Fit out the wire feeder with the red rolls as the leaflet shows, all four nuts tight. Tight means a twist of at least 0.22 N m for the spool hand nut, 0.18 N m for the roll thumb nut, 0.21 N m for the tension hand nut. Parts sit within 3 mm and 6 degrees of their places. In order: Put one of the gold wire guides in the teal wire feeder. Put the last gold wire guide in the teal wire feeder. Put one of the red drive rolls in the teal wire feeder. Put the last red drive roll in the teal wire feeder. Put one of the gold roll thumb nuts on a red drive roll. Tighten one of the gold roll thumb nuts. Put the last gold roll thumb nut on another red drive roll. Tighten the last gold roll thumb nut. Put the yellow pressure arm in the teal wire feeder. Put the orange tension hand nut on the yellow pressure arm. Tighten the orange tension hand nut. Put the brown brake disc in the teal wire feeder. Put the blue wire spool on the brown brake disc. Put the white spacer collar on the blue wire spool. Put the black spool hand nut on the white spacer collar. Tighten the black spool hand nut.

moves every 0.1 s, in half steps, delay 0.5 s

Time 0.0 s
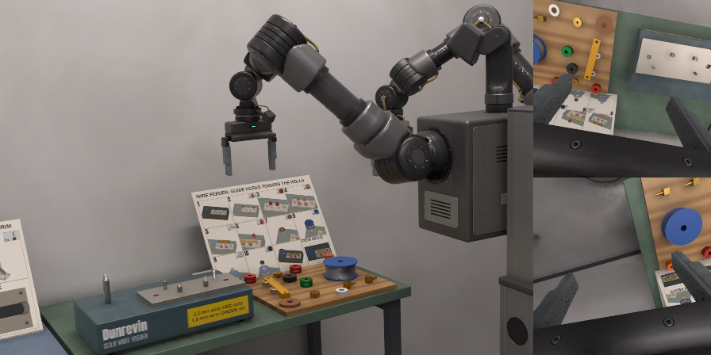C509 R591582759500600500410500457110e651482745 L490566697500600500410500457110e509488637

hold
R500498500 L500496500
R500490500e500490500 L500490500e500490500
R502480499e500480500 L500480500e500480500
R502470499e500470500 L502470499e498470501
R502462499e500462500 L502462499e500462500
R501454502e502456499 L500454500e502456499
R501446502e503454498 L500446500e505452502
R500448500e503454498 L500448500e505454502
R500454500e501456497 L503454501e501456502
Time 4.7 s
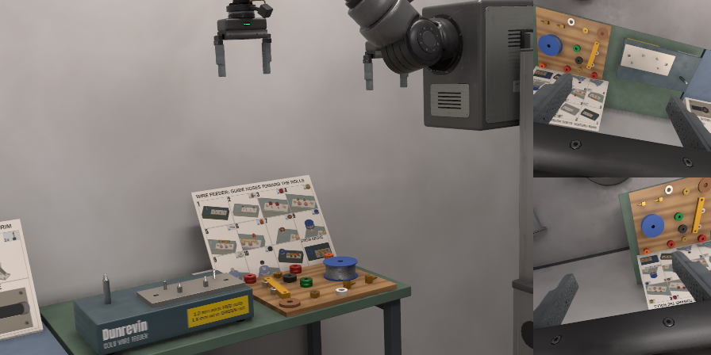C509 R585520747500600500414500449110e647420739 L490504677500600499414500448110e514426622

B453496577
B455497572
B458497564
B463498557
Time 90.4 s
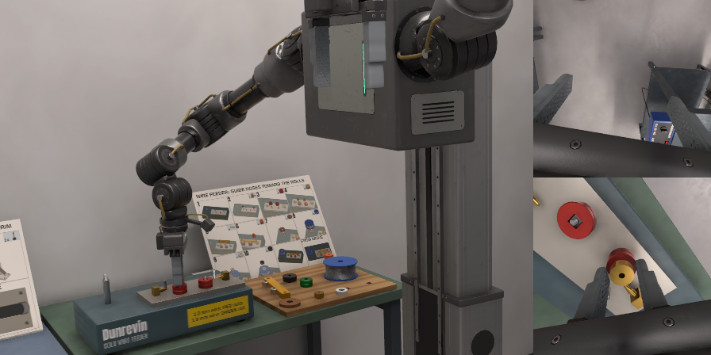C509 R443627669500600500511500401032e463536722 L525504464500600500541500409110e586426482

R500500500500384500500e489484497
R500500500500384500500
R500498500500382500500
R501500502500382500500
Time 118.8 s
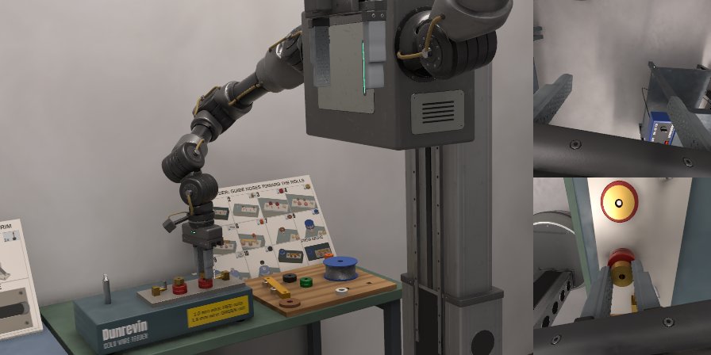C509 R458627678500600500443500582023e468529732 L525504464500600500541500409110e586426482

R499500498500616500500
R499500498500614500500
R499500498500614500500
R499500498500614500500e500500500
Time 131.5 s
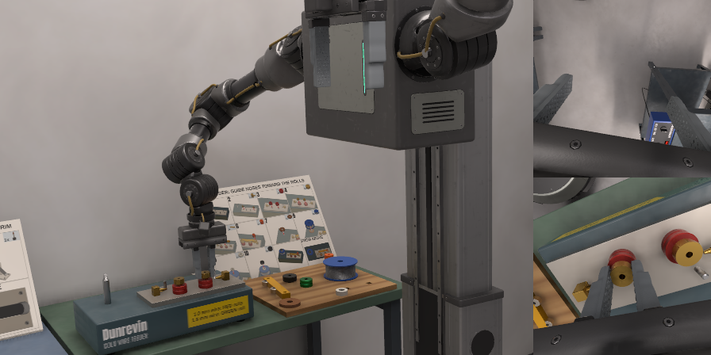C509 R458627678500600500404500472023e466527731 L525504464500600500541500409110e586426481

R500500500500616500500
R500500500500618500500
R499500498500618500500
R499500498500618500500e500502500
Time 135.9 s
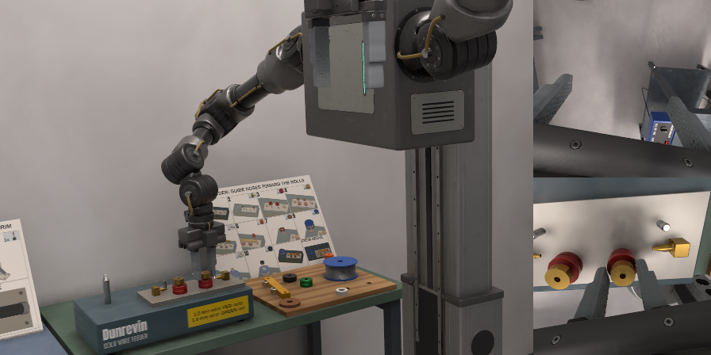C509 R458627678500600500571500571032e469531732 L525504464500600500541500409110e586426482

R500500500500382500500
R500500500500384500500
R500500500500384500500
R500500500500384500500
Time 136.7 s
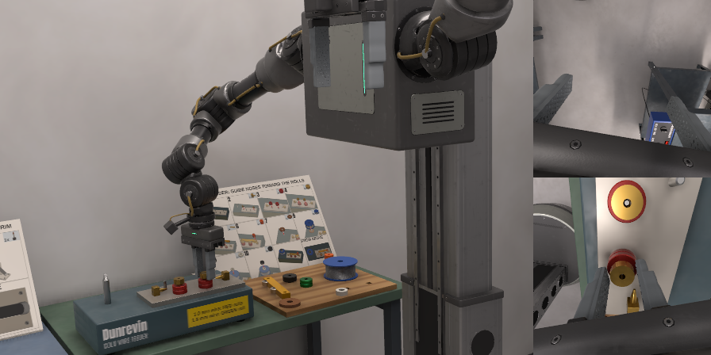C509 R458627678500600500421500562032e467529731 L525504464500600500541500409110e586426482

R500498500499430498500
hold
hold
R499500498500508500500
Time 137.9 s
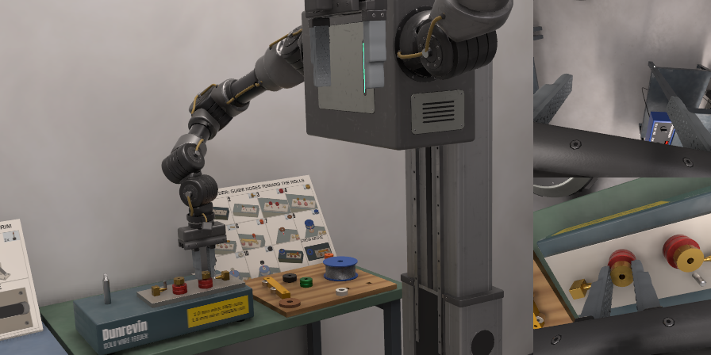C509 R458627678500600500407500463023e466527731 L525504464500600500541500409110e586426482

R499500498500618500500
R499500498500618500500
R499500498500618500500
R499500498500620500500e499502498
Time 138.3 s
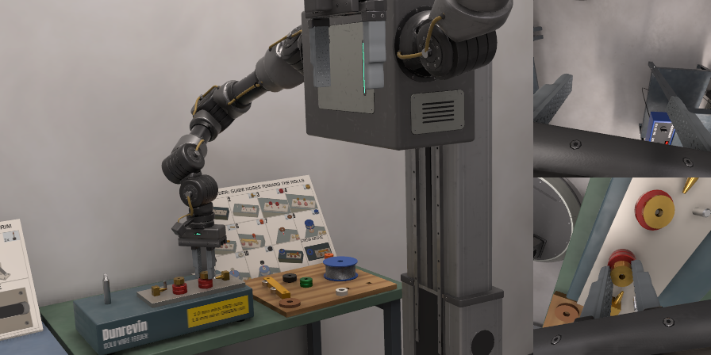C509 R458627678500600500411500546023e467528731 L525504464500600500541500409110e586426482

R500500500502620499500
R500500500502620499500
R499500498502618499500
R499500498500618500500
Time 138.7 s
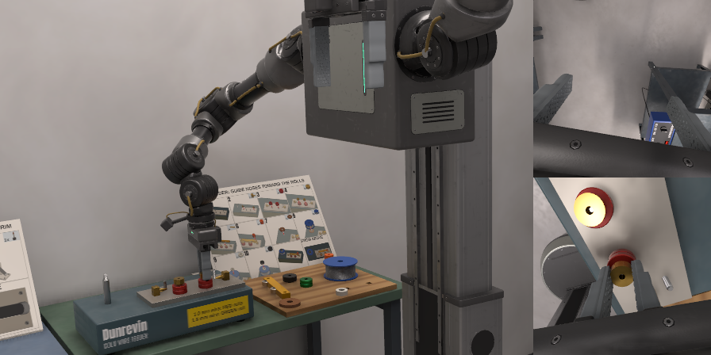C509 R458627678500600500476500597023e469530732 L525504464500600500541500409110e586426482

R499500498500618500500
R499500498500616500500
R499500498500602500500
R499500498500584500500
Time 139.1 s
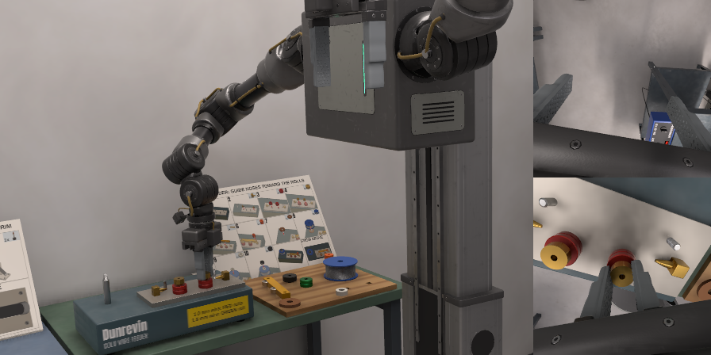C509 R458627678500600500567500575023e469531732 L525504464500600500541500409110e586426482

R499500498500562500500
R499500498500544500500
R499500498500536500500
R499500498500534500500
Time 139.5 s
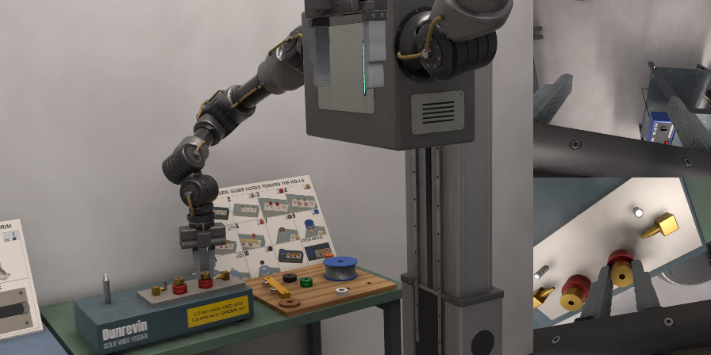C509 R458627678500600500600500501023e471533732 L525504464500600500541500409110e586426482

R499500498500534500500
R499500498500536500500
R499500498500536500500
R499500498500532500500
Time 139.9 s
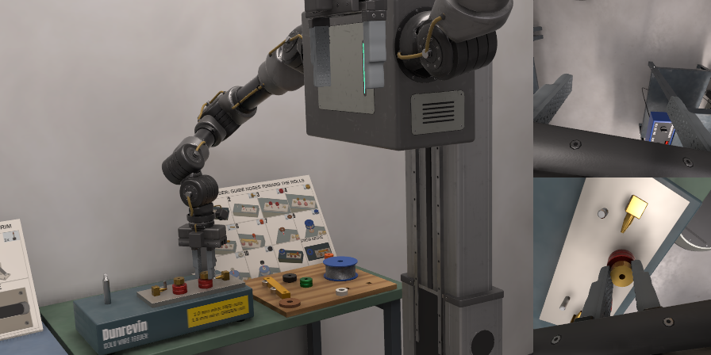C509 R458627678500600500593500463023e471533732 L525504464500600500541500409110e586426482

R499500498500526500500
R499500498500518500500
R499500498500514500500
R499500498500512500500
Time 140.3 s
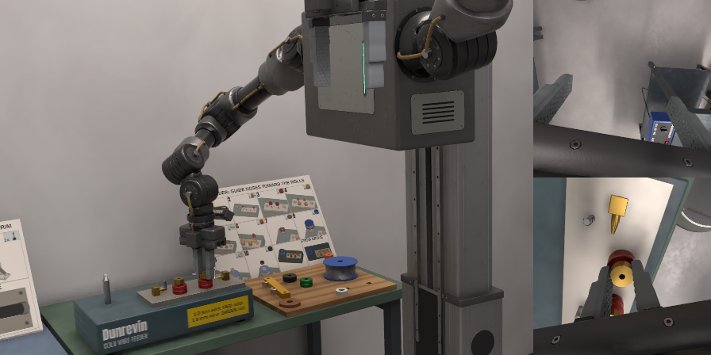C509 R458627678500600500581500441023e472534732 L525504464500600500541500409110e586426482

R499500498500512500500
R499500498500512500500
R500500500500496500500
hold
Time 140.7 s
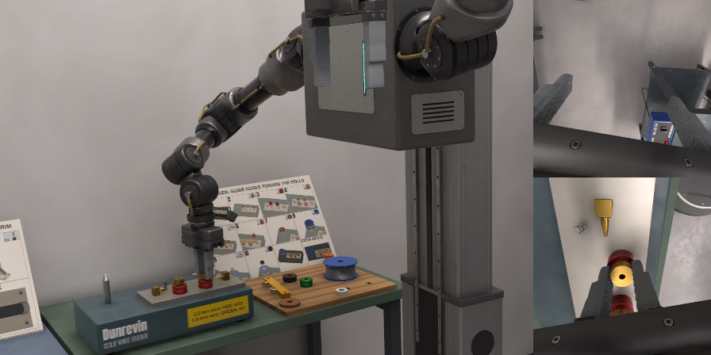C509 R458627678500600500568500426023e472534732 L525504464500600500541500409110e586426482

hold
hold
hold
R500500500500498500512
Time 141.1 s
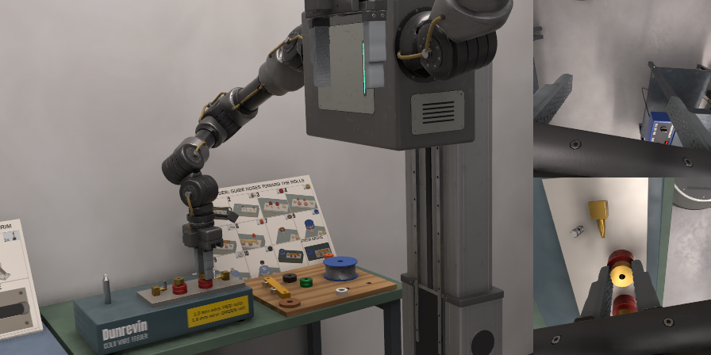C509 R458627678500600500562500422023e472534732 L525504464500600500541500409110e586426482

R500496500
R500482500
R503466505500496500500
R518466529500484500500
R534476552500468500500
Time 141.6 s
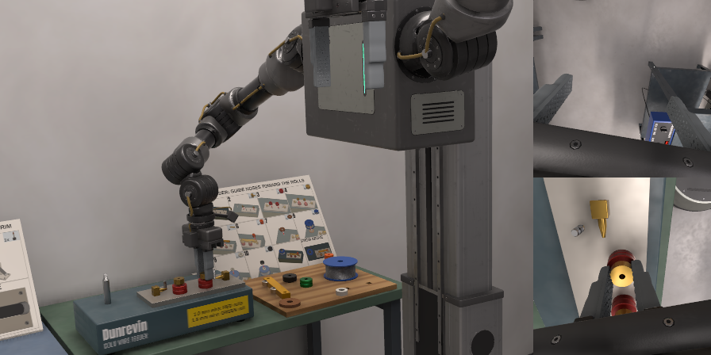C509 R458627678500600500565500424023e472534732 L525504464500600500541500409110e586426482

R550494573500456500500
R557510583500450500500
R564522586500446500500
R563526584500446500503
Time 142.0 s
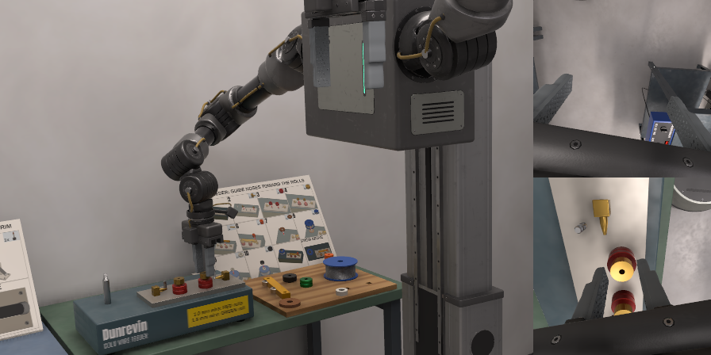C509 R458624678500600500566500425035e471532733 L525504464500600500541500409110e586426482

R563532581500446500500
R564534579498446501500
R567538575498446501500
R566542573500448500500
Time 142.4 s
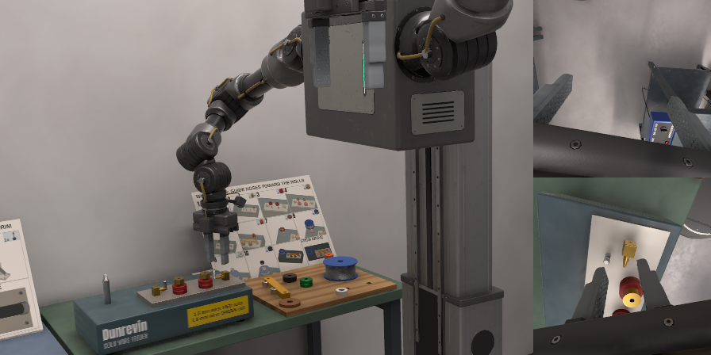C509 R467622691500600500584500446035e479522744 L525504464500600500541500409110e586426482

R565546567500452500500
R561546560498456501500
R552544549498462501500
R541540537500470500500
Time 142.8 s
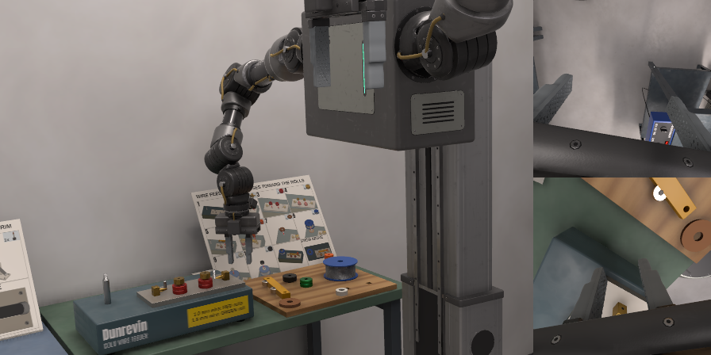C509 R481629708500600500598500482038e486512751 L525504464500600500541500409110e586426482

R527534524500482500500
R513526511500490500500
R505516504
hold
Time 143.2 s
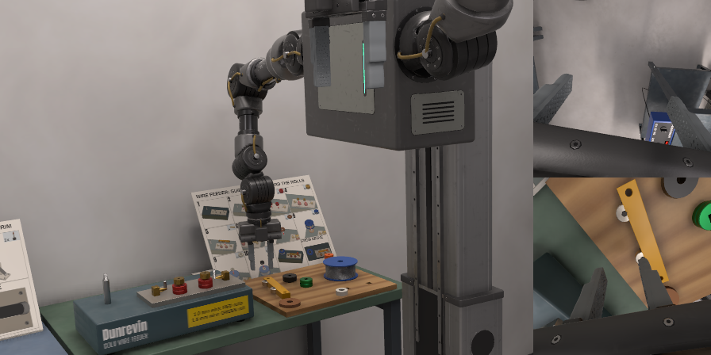C509 R496639724500600500598500521038e491513753 L525504464500600500541500409110e586426482

hold
hold
R501508497
R503518496501502502500
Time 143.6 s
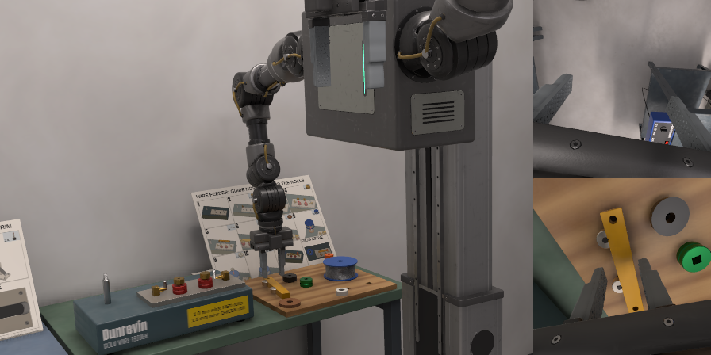C509 R501645728500600500595500532038e493517753 L525504464500600500541500409110e586426482

R503526496
R501526497
R501522497
R500516500
hold
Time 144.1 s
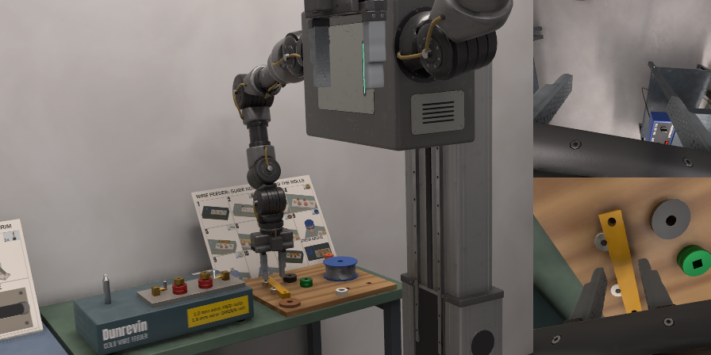C509 R501647728500600500594500533038e493518753 L525504464500600500541500409110e586426482

hold
hold
R502500499500500500462
hold
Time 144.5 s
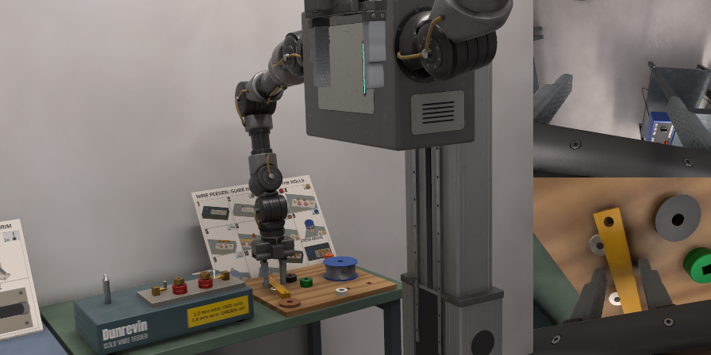C509 R501652728500600500595500532038e495523752 L525504464500600500541500409110e586426482

hold
hold
hold
hold
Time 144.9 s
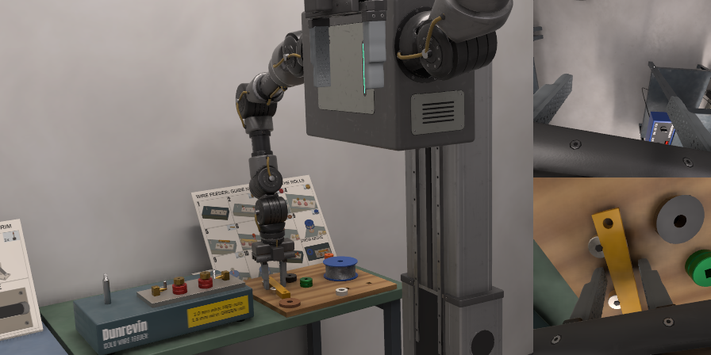C509 R501653728500600500595500532038e495524751 L525504464500600500541500409110e586426482

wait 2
R497482499500498500500
R492464498500494500500
R478446494500486500500
R463436486499474498500
R443434476499460498500
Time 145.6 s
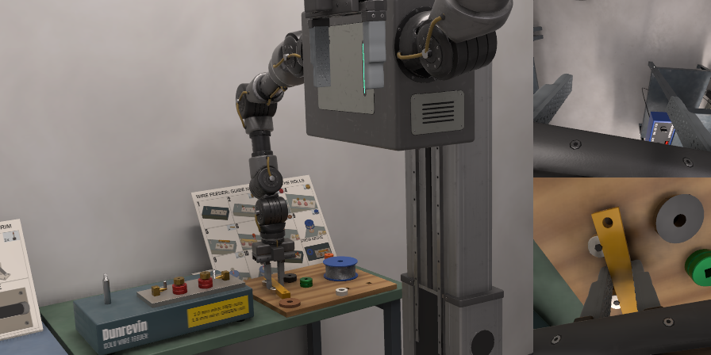C509 R501653728500600500595500532024e495524751 L525504464500600500541500409110e586426482

R428438469500448500500
R420444462500440500500
R416448455500436500500
R418456452500434500500
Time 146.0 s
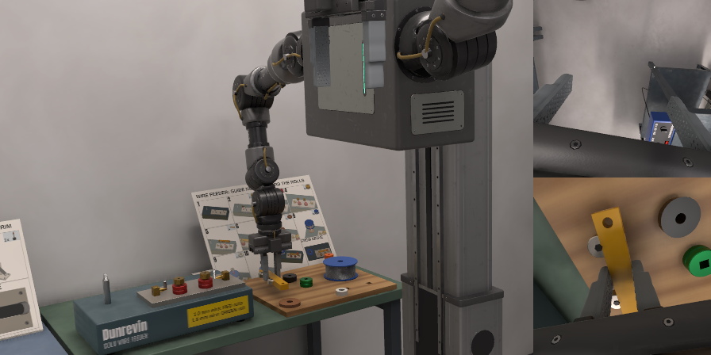C509 R497643726500600500591500542024e492515753 L525504464500600500541500409110e586426482

R417460445500432500500
R421466441500432500500
R423468435500432500500
R427474431500430500500
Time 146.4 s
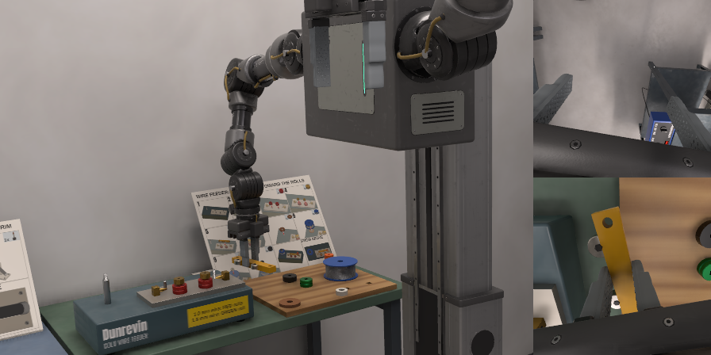C509 R483632720500600500570500571024e488508753 L525504464500600500541500409110e586426482

R430478427500430500500e458544462
R437484428500434500500
R441490427500438500500
R454498434500446500500
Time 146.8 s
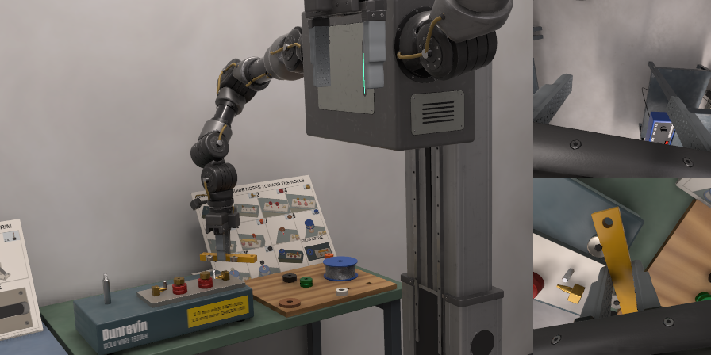C509 R466624709500600500528500596024e484510750 L525504464500600500541500409110e586426482

R464504447500456500500
R478512464500472500500
R488516479500484500500
R495510491
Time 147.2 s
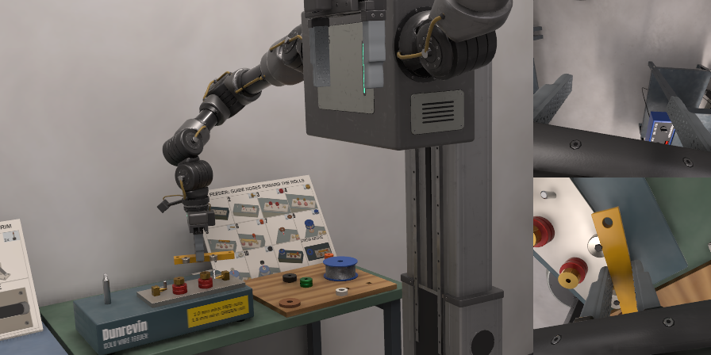C509 R452620694500600500478500598024e476519743 L525504464500600500541500409110e586426482

hold
hold
hold
R502500499
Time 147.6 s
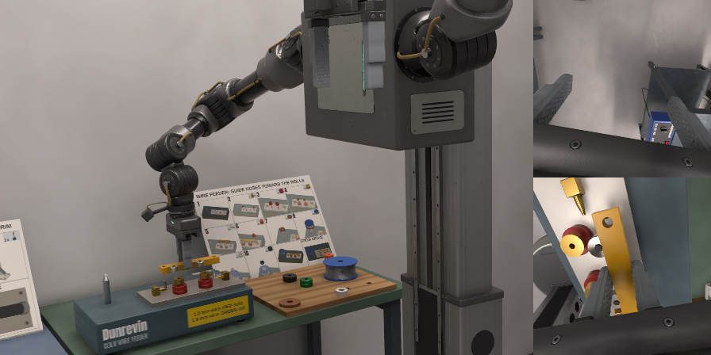C509 R445622683500600500451500587024e469528733 L525504464500600500541500409110e586426482

R503506501
R503510501
R503510501
R502510499
R502510499
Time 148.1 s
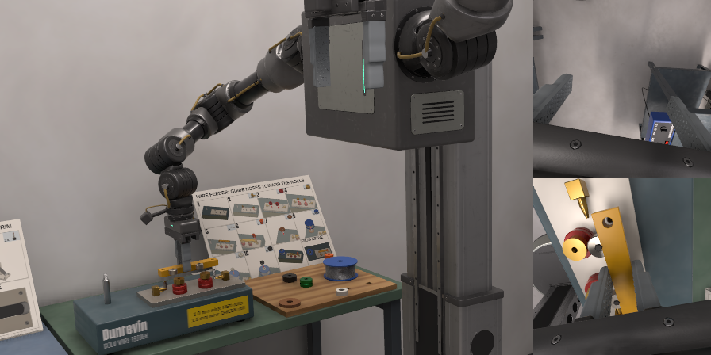C509 R445623683500600500451500587024e469528733 L525504464500600500541500409110e586426482

R500510500
R500510500
R500512500
R500510500
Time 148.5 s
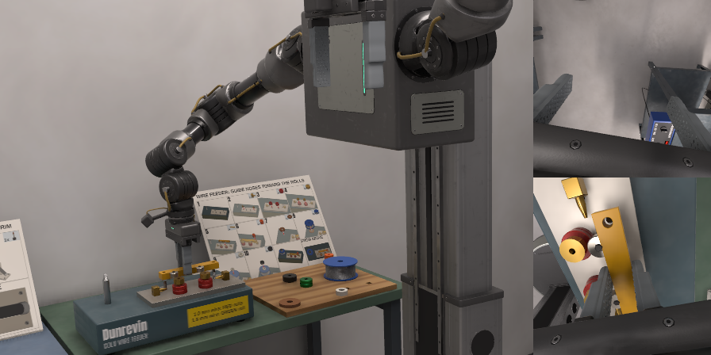C509 R445625683500600500451500587024e469529733 L525504464500600500541500409110e586426482

R500510500
R500510500
R502510499
R502510499
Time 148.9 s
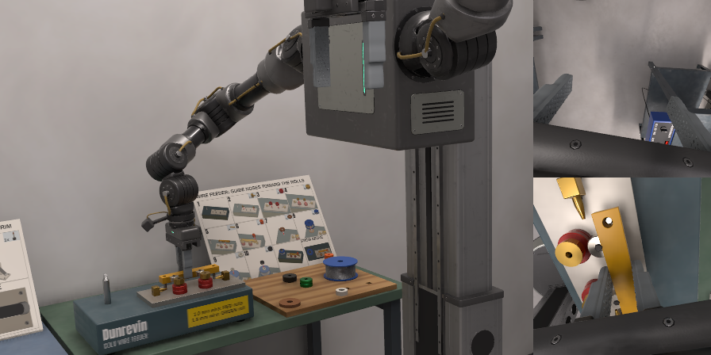C509 R445628683500600500451500587024e469531732 L525504464500600500541500409110e586426482

R500510500
R500508500
hold
R502500499500498500500
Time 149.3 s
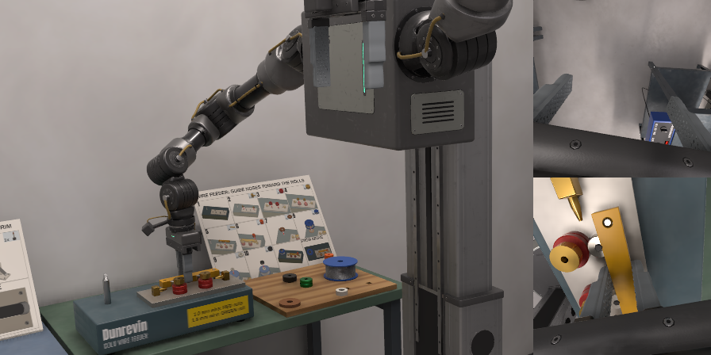C509 R445630683500600500451500587024e469532731 L525504464500600500541500409110e586426482

hold
hold
R500502500500500500510
hold
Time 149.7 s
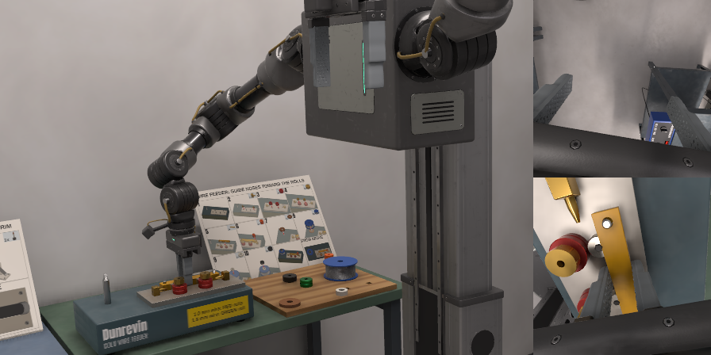C509 R445632683500600500451500587024e470533731 L525504464500600500541500409110e586426482

hold
hold
R500498500
R501482502
R506464506
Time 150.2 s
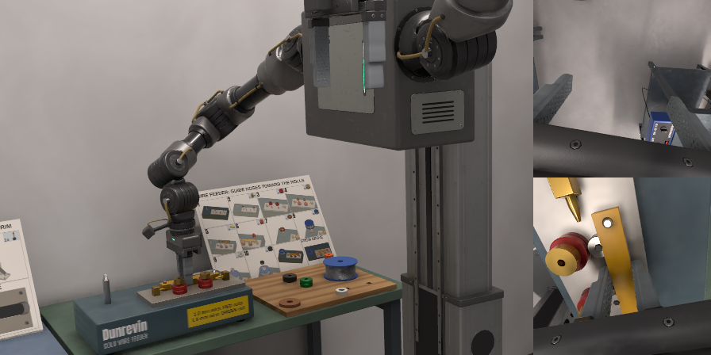C509 R445632683500600500450500587024e470533731 L525504464500600500541500409110e586426482

R523460526
R544464546
R561476565500498500500
R571484575
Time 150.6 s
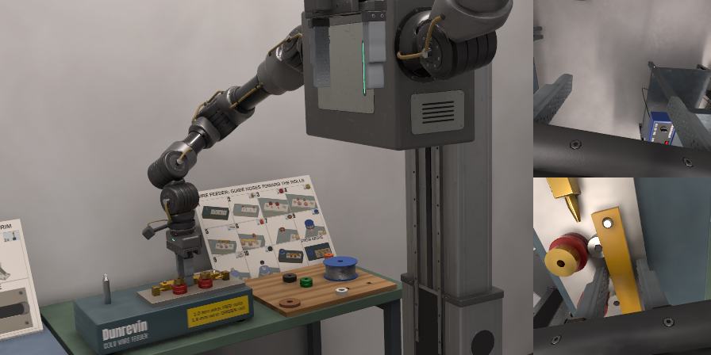C509 R445632683500600500450500587034e470533731 L525504464500600500541500409110e586426482

R577490581499498498500
R576492579499496498500
R575496577
R578498578500498500500
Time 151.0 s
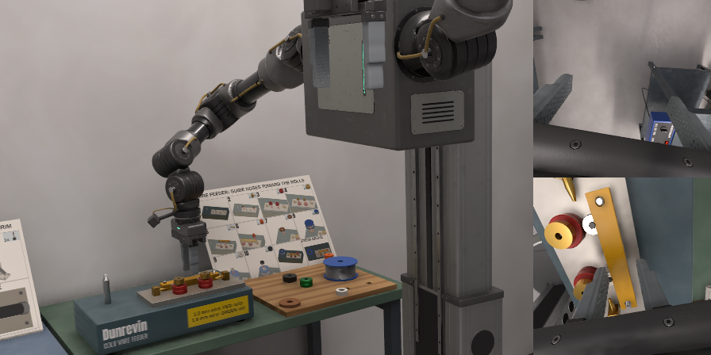C509 R450625688500600500450500587034e472526737 L525504464500600500541500409110e586426482

R576500579
R576500579498498501500
R576502579498496501500
R578504578
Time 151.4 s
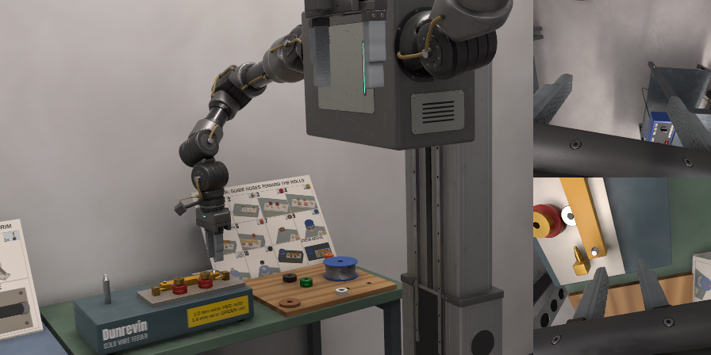C509 R465622704500600500449500586034e481513748 L525504465500600500541500409110e586426482

R578506578500498500500
R575508577500498500500
R578510578
R578510578500498500500
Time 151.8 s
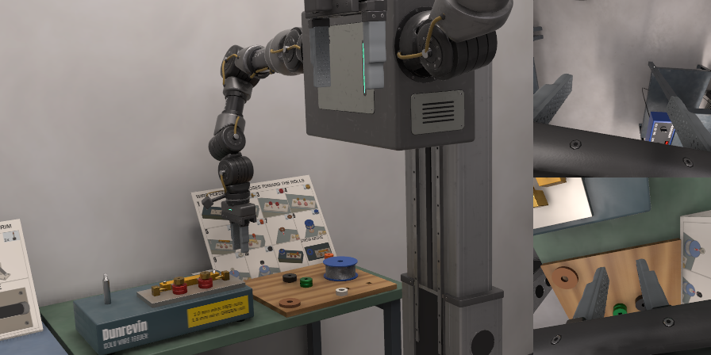C509 R481622720500600500448500585034e487499754 L525504464500600500541500409110e586426482

R577512576
R578514575501498502500
R578516575501496502500
R577520574
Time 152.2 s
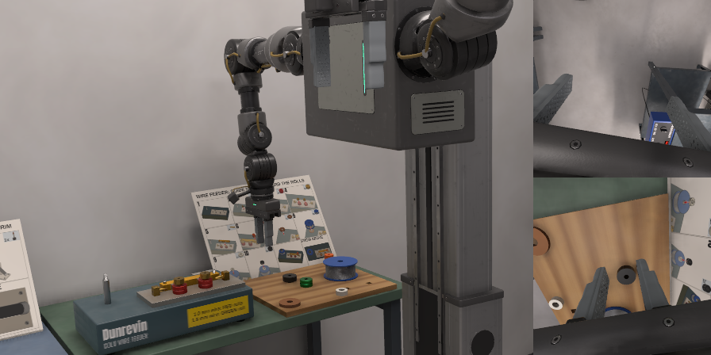C509 R498624737500600500446500584034e489493755 L525504464500600500541500409110e586426482

R577522576500498500500
R576524575500498500500
R575530573
R568534565e553572500
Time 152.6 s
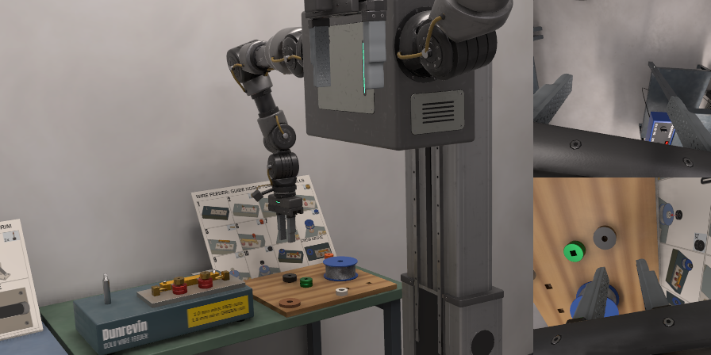C509 R516627755500600500444500583034e493500756 L525504464500600500541500409110e586426482

R560538554501498502500e549570493
R543540540e548560492
R525536525
R511528512502500499500
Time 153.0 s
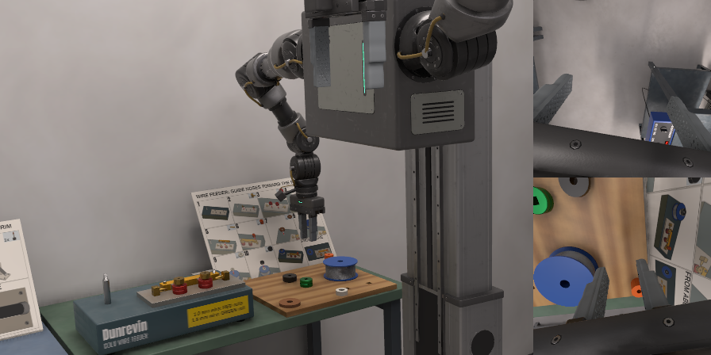C509 R530631769500600500443500582034e498509757 L525504464500600500541500409110e586426482

R504516503
hold
hold
hold
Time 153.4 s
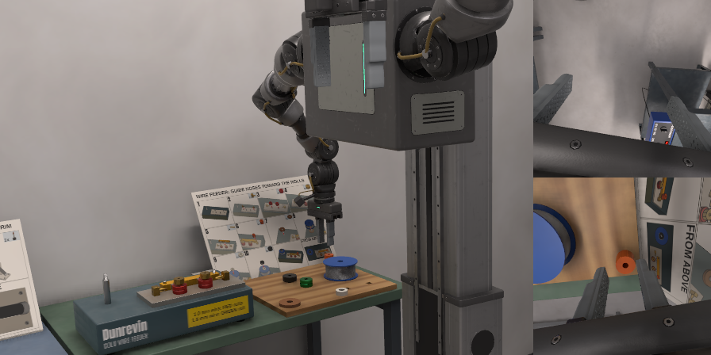C509 R542639780500600499442500581034e509523756 L525504464500600500541500409110e586426482

hold
R498510501
R497524499
R499532498
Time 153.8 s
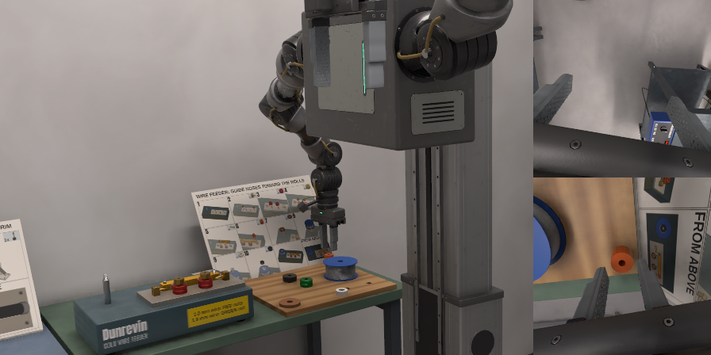C509 R544642781500600500442500581034e512527755 L525504464500600500541500409110e586426482

R502534499
R500528500
R499522498
hold
hold
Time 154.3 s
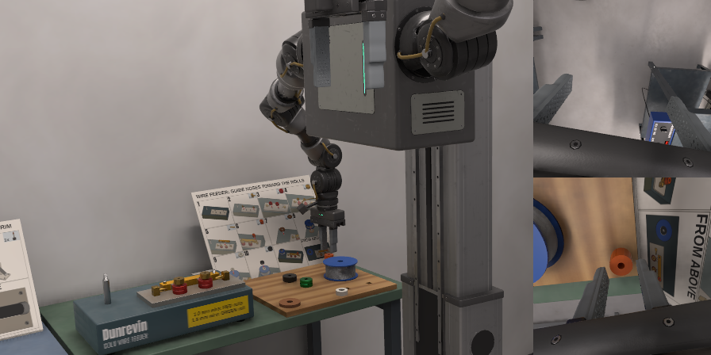C509 R544645782500600500442500581034e513528755 L525504464500600500541500409110e586426482

hold
R501500502500500500467
hold
hold
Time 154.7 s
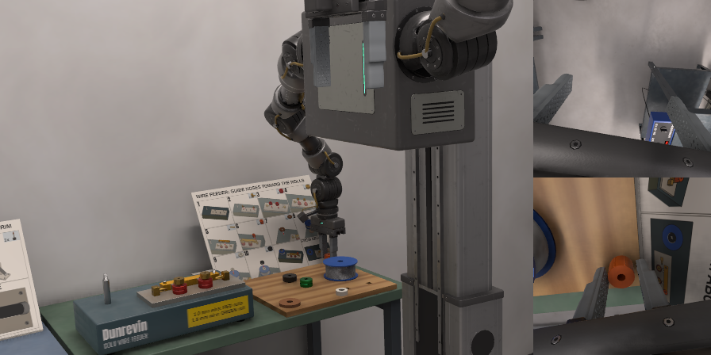C509 R544651781500600500442500581034e516533753 L525504464500600500541500409110e586426482

hold
hold
hold
hold
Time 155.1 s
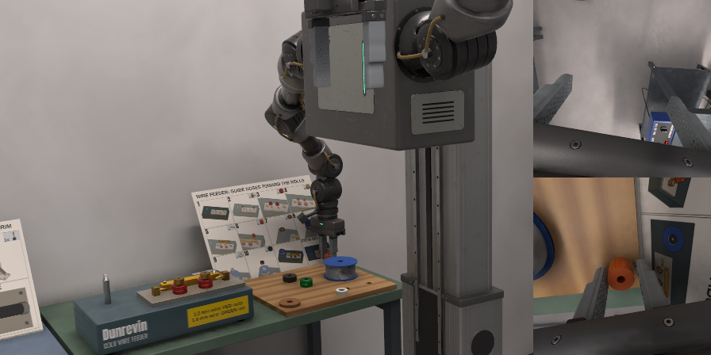C509 R544651782500600500442500581034e516533753 L525504464500600500541500409110e586426482

hold
R493484492500498500500
R483468486500494500500
R465458474500486500500
R447458458500480500500
R432458444500476500500
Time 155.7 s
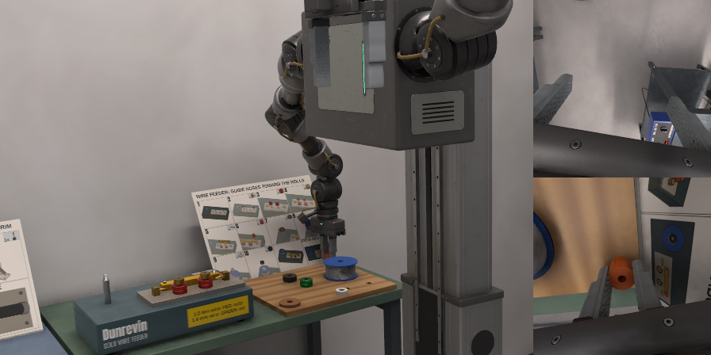C509 R544651782500600500442500581025e516533753 L525504464500600500541500409110e586426482

R426460436499472498500
R423462431497470499500
R421464427497470499500
R423468428500470500500
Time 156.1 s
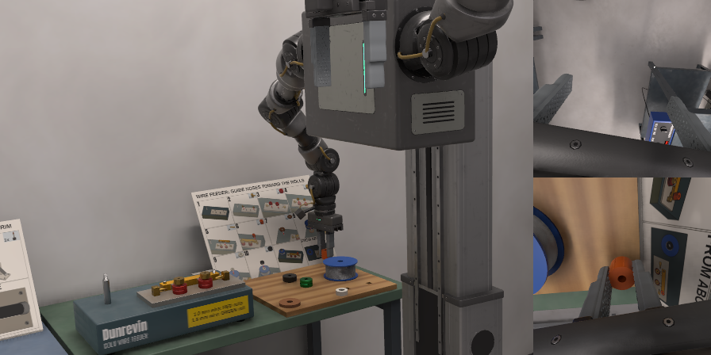C509 R540646779500600500438500578025e510527755 L525504464500600500541500409110e586426482

R423470426500470500500
R423472424500468500500
R424474421497468499500
R427474422499470498500
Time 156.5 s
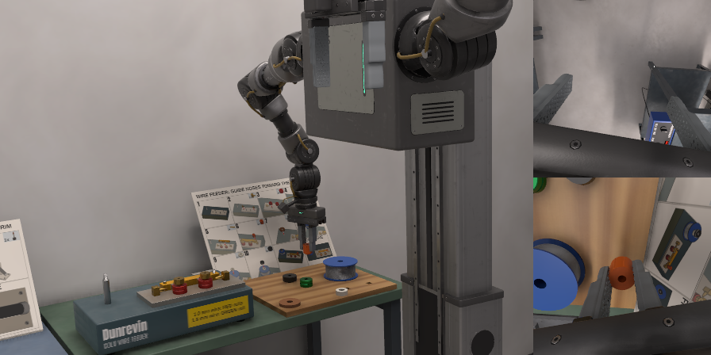C509 R525637766500600501424500565025e497513756 L525504464500600500541500409110e586426482

R427474422500470500500
R429476421500468500500
R430478420500468500500
R431480417500468500500
